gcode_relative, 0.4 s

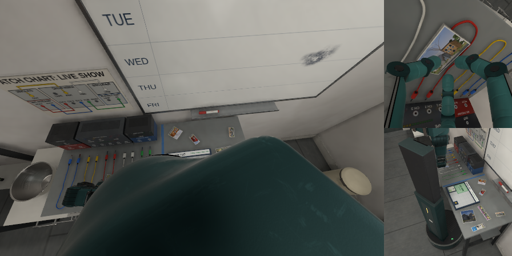R 396 316 897, 33 28 -90, 48 77 41, 24, tips 0 -20 153, 18 10 153, -17 10 153. Base. Head -39 63. Camera 79 -40 1686, 36 -29 -89, -63 -78 0

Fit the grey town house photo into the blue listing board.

G91 G1 X20.3 Y-5.0 Z-7.9 A-8.1 B2.7 C24.6 S24.7
